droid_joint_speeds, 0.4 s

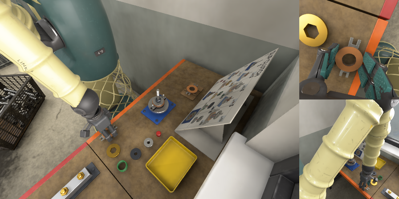R joints 147 10 4 135 -41 -16 -55, 520 -232 20, 0 0 -100, -100 -3 0, 55. Torso joints 608. Base. Camera 874 -261 588, -47 40 -79, 71 70 -7

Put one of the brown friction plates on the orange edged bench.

[-0.01, -0.01, 0.00, 0.00, 0.00, 0.01, 0.00, 0.56, 0.000, 0.000, 0.000, 0.000]
